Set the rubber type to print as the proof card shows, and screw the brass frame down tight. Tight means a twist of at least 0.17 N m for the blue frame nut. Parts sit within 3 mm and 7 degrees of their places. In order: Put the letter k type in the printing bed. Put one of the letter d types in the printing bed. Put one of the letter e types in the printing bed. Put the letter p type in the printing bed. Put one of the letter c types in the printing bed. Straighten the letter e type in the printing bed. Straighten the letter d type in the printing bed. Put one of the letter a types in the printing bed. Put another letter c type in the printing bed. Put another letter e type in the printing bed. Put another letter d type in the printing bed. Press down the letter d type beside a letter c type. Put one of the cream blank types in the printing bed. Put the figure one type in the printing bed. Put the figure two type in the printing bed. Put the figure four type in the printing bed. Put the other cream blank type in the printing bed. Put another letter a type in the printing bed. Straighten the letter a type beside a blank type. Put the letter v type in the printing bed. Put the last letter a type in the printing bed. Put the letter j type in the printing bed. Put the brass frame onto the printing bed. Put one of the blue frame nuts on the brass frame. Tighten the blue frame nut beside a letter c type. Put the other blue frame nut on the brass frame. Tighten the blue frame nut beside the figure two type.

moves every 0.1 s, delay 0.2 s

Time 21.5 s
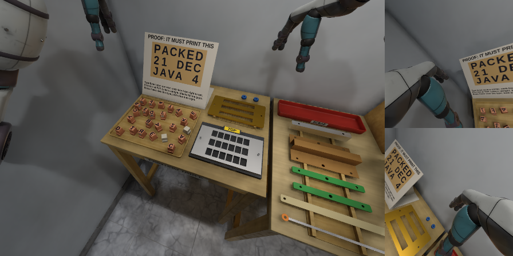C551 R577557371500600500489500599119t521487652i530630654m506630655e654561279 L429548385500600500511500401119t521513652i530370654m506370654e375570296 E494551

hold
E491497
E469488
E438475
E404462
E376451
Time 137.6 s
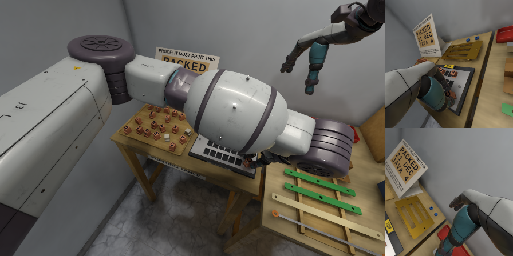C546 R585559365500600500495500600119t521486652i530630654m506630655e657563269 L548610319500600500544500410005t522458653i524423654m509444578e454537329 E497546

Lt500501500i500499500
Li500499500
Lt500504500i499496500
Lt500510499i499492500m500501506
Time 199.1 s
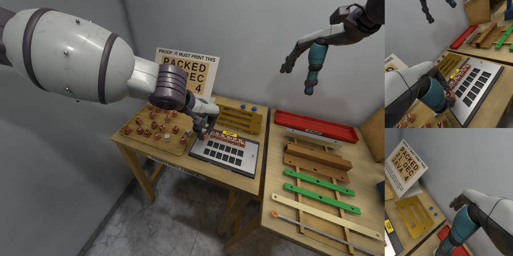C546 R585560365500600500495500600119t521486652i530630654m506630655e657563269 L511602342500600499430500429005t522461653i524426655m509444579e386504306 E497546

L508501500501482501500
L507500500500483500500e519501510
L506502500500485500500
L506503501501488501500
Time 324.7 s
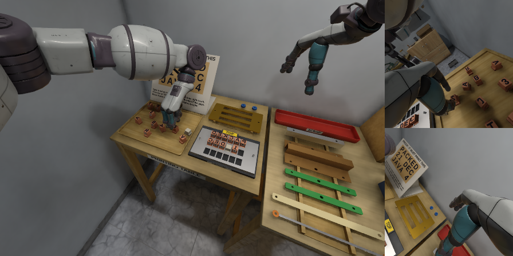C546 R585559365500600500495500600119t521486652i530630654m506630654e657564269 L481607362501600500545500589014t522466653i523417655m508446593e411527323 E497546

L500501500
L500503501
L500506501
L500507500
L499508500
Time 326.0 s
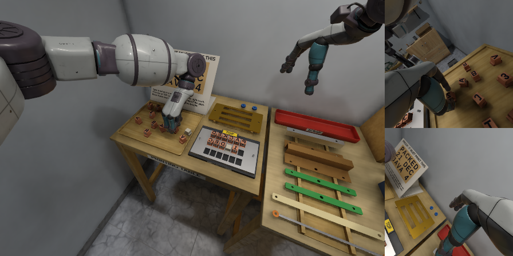C546 R585559365500600500495500600119t521486652i530630654m506630654e657564269 L481614362500600500545500589014t522466653i523417655m508446593e412530323 E497546

Lt500499501i500502500
Lt500496500i500506500
Lt500495500
Lt500495500i500506500
Lt500496500i501506500
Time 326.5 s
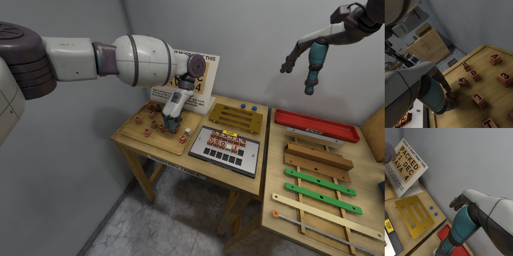C546 R585559365500600500495500600119t521486652i530630654m506630654e657564269 L481615362500600500545500589010t522464653i523421655m508446593e412530324 E497546

Lt500500499i500502500
Lt500495498i501506498m500500498
Lt501489497i502511496m501501496
Lt501485496i502513495
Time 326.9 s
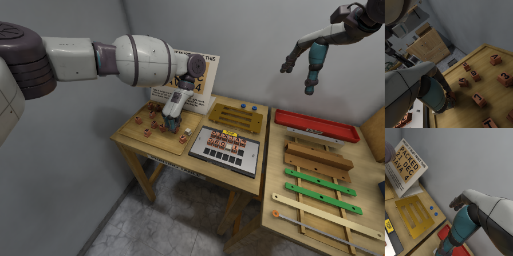C546 R585559365500600500495500600119t521486652i530630654m506630654e657564269 L481614362500600500545500589007t522462653i524424656m508446593e412530324 E497546

Li502512496m500500496
Li502513496m500500496
Lm500500496
Lm500500496
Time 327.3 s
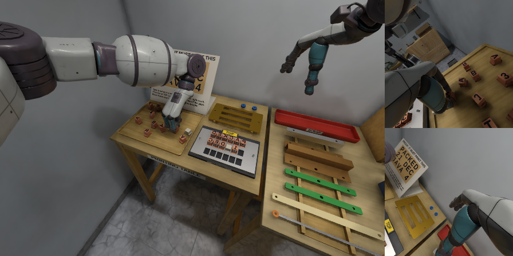C546 R585559365500600500495500600119t521486652i530630654m506630654e657564269 L481615362500600500545500589004t521461653i524426655m509446588e412530323 E497546

hold
Lm500500496e498510500
Le496520500
Lt502487497m500499497e494526499
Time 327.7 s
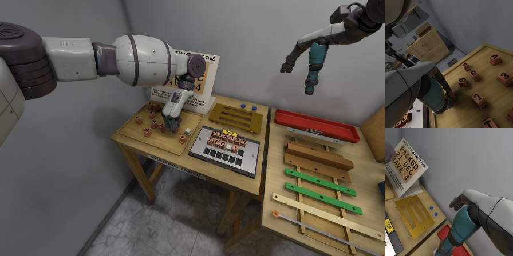C546 R585559365500600500495500600119t521486652i530630654m506630654e657564269 L481614362500600500545500589004t521460653i524426655m509446583e412530324 E497546

Le495527499
Le498527498
L500499500m500499498e498520499
L500496499500501501500
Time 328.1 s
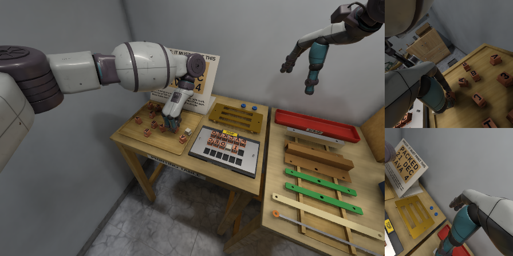C546 R585559365500600500495500600119t521486652i530630654m506630654e657563269 L481614362501600500545500589005t521460653i524426655m509445580e410539323 E497546

L499495499e500499500
L500490500
L500488500
L500485500
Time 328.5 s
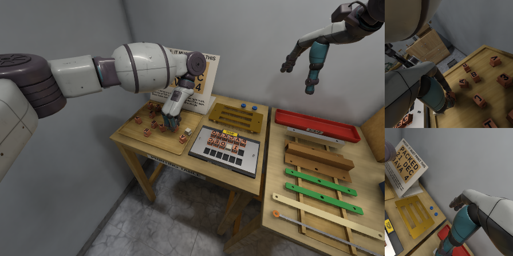C546 R585559365500600500495500600119t521486652i530630654m506630654e657563269 L481612362500600500546500589005t521460653i524425655m509444578e409543323 E497546

L500483500500499500500
L501484500500498500500e499490500
L503486499500496500500
L505488498500493500500
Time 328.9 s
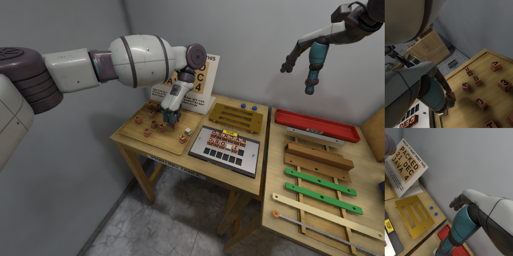C546 R585559365500600500495500600119t521486652i530630654m506630654e657563269 L481606362500600500545500589005t521460653i524425655m509444578e409540323 E497546

L507489497500490500500
L508493496499487500500t503487496i502513496
L510496495499485500500
L512499494500483500500e498501499
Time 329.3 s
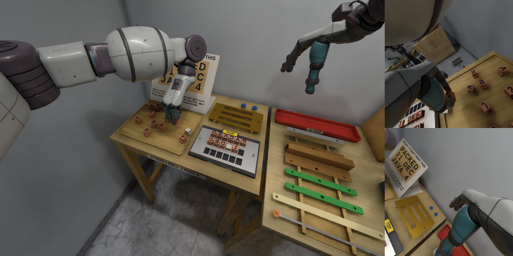C546 R585559365500600500495500600119t521486652i530630654m506630654e656563269 L483600361499600500534500594005t521460653i524425655m509444578e408537323 E497546

L513500494500481500500
L513500494500480499500
L512501494500480499500e492503497
L512500494500481499500
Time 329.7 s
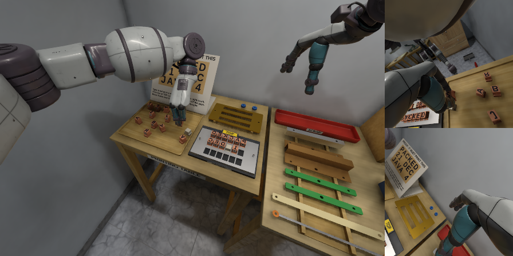C546 R585559365500600500495500600119t521486652i530630654m506630654e656563269 L489600359499600500509500600005t522460653i524425655m509444578e408538322 E497546

L512500493500481499500
L512501492500481499500
L512500494500481499500e488501495
L513500494500480499500
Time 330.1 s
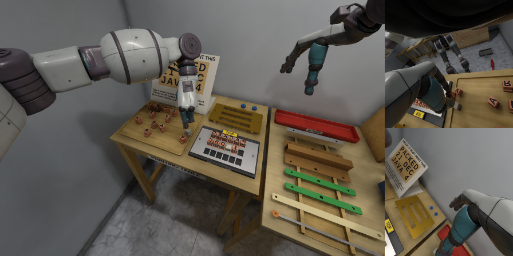C546 R585560365500600500495500600119t521486652i530630654m506630654e657564269 L494601356499600500477500597005t522460653i524425655m509444578e403541321 E497546

L513499493500480499500
L513500493500481499500
L512500493500481499500e487499494
L512501493500481499500
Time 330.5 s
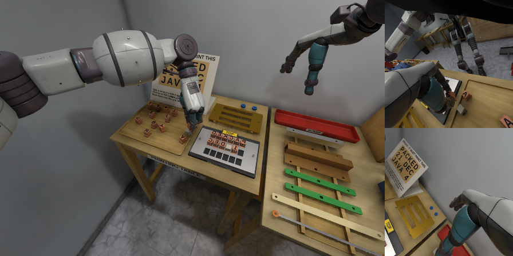C546 R585560365500600500495500600119t521486652i530630654m506630654e657564269 L499601353499600500453499588005t522460653i524425655m509444578e400541319 E497546

L512500494500481499500
L513500494500481499500e487498494
L513499493501480499500
L513500492501480499500
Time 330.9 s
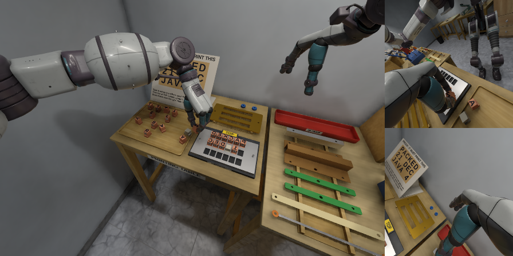C546 R585560365500600500495500600119t521486652i530630654m506630654e657564269 L505601350499600499430500572005t522460653i524425655m509444578e396541317 E497546

L513500492500481499500
L513500493500481499500e490493495
L513500494501481499500
L513500494501481499500
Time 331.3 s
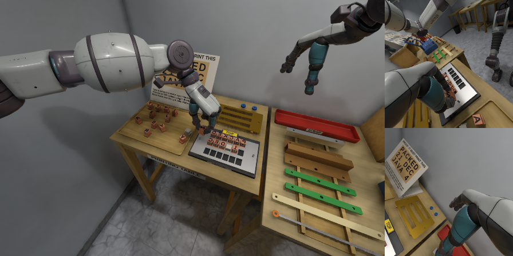C546 R585559365500600500495500600119t521486652i530630654m506630654e657563269 L510600347499600499413499549005t522460653i524425655m509444578e391539315 E497546

L513500494501481499500
L512500494501481499500e495485496
L513500493500480499500
L513500492500480499500
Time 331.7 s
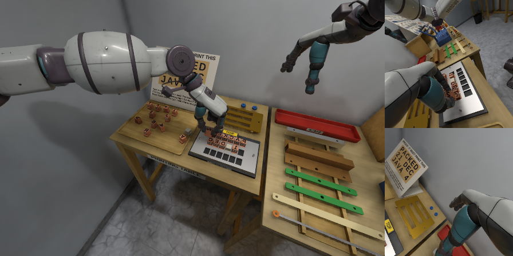C546 R585559365500600500495500600119t521486652i530630654m506630654e657563269 L516600345499600500403499523005t522460653i524425655m509444578e388534314 E497546

L513502492501481499500e502478499
L513501493501481500500
L514500493501481500500
L514500493501481500500
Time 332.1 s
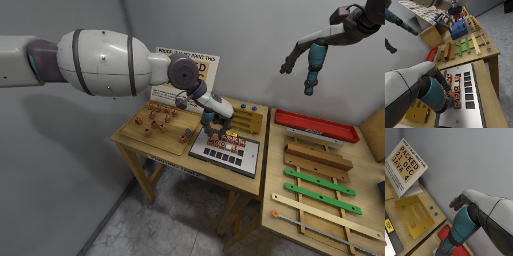C546 R585560365500600500495500600119t521486652i530630654m506630654e657564269 L522601342499600499400499490005t522460653i524425655m509444578e389524313 E497546

L513500493501481499500
L512499493501481499500
L512499493501481500500
L513500493501481500500e515495506
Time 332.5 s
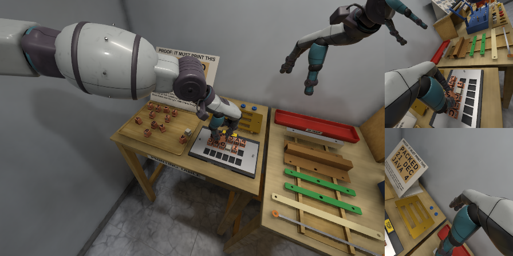C546 R585560365500600500495500600119t521486652i530630654m506630654e657564269 L527601339500600499406500466005t522460653i524425655m509444578e393518314 E497546

Re500501501 L513500493501481500500
L513500493501481500500
L513498494502480499500
L512501492503480499500
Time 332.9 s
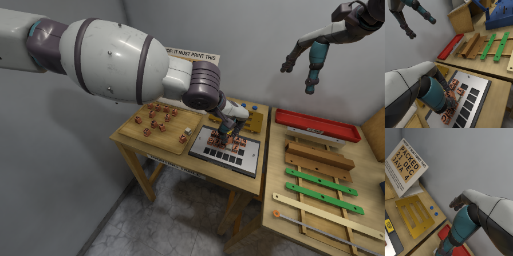C546 R585559365500600500495500600119t521486652i530630654m506630654e657563269 L533600336500600500421500439005t522460653i524425655m509444578e400515317 E497546

L513500493503481499500
L513501492503481499500
L513501493502481499500
L511501493502482499500
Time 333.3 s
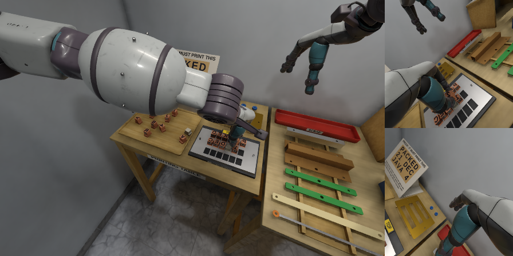C546 R585559365500600500495500600119t521486652i530630654m506630654e657563269 L538600333502600503439503421005t522460653i524425655m509444578e407518320 E497546

L510502493502485499500e527502508
L508503494503488499500
L506505496503490499500
L504507497502493499500
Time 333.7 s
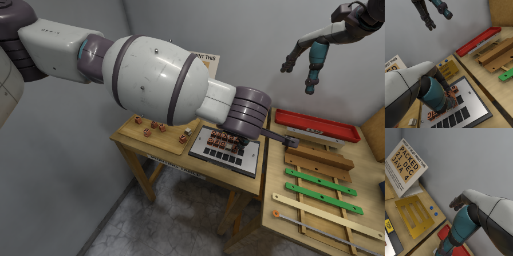C546 R585559365500600500495500600119t521486652i530630654m506630654e657563269 L542600331503600506460507409005t522460653i524425655m509444578e418520324 E497546

L503508498
L501507499501499500500
L500504500
L500502500
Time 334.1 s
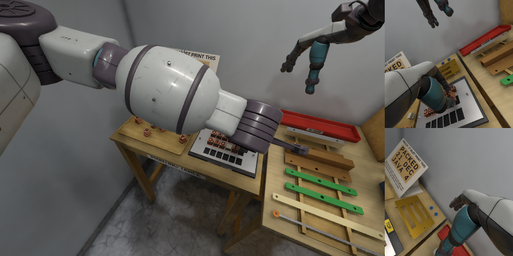C546 R585559365500600500495500600119t521486652i530630654m506630654e657563269 L544603330504599509468510406005t522460653i524425655m509444578e424524326 E497546

hold
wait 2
L501501501500500501500
L501502502
L502503502500501502500
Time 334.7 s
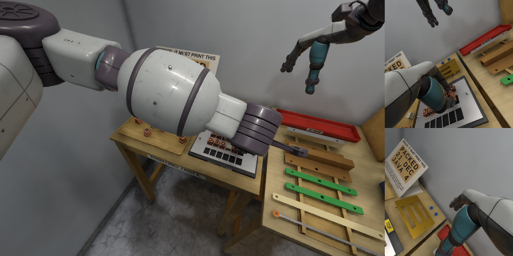C546 R585559365500600500495500600119t521486652i530630654m506630654e657563269 L544604330504599509468510406005t522460653i524425655m509444578e424524326 E497546

L501503502
L501503502
L500504501
L500505500e503499500
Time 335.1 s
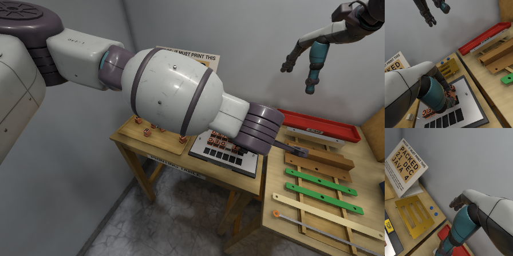C546 R585559365500600500495500600119t521486652i530630654m506630654e657563269 L545605331502600509467509406005t522460653i524425655m509444578e425524326 E497546

L500505500
L500504500
L500505500
L500505500
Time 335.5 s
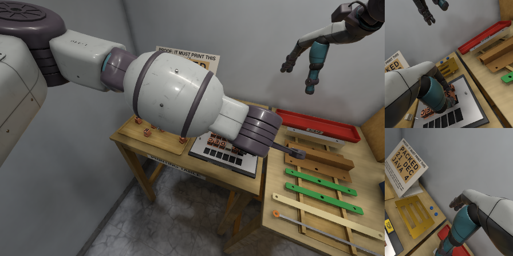C546 R585559365500600500495500600119t521486652i530630654m506630654e657563269 L545607331502600509467510406005t522460653i524425655m509444578e426524326 E497546

L500505500
L500504501
L500503501
L500502500
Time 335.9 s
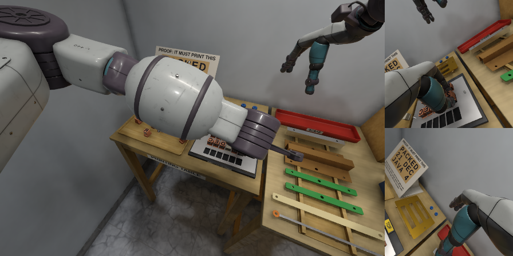C546 R585559365500600500495500600119t521486652i530630654m506630654e657563269 L545609331502600509467510406005t522460653i524425655m509444578e426526327 E497546

L500502500
L500502499
hold
L500502499
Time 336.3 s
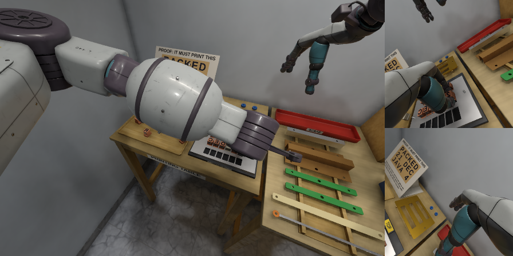C546 R585559365500600500495500600119t521486652i530630654m506630654e657563269 L545610331502600509467510406005t522460653i524425655m509444578e426527327 E497546

hold
hold
L500500500
Lt501487497
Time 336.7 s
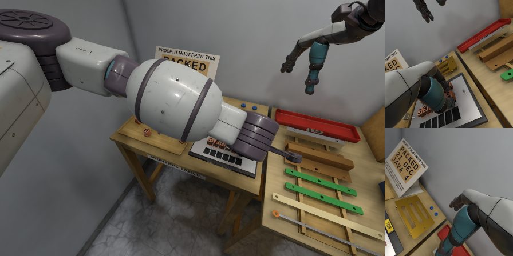C546 R585559365500600500495500600119t521486652i530630654m506630654e657563269 L545610331502600510467510406005t522460653i524425655m509444578e426527327 E497546

hold
hold
hold
hold
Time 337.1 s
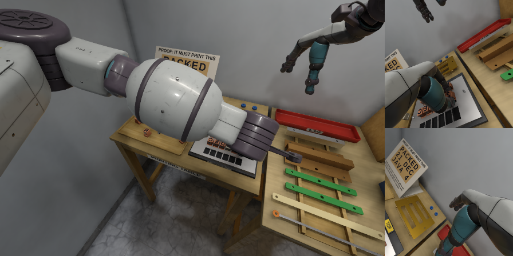C546 R585559365500600500495500600119t521486652i530630654m506630654e657563269 L545610331502600510467510406005t522460653i524425655m509444578e426527327 E497546

L500501499
L499501498
hold
L500501498
L500500498
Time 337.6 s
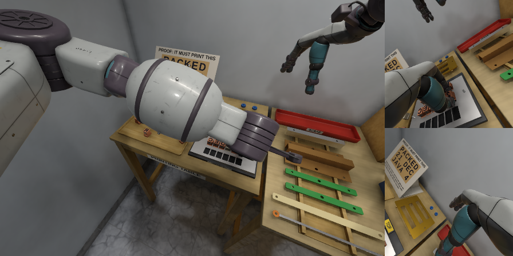C546 R585559365500600500495500600119t521486652i530630654m506630654e657563269 L545610330502600510467510406005t522460653i524425655m509444578e426527327 E497546

hold
hold
L500501499500500501500
L500502499499500501500
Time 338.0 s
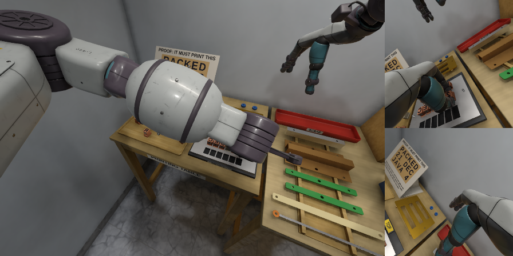C546 R585559365500600500495500600119t521486652i530630654m506630654e657563269 L545610330502600510467510406005t522460653i524425655m509444578e426527327 E497546

hold
L500500500500500500500
L500499499500500500500
L500500499
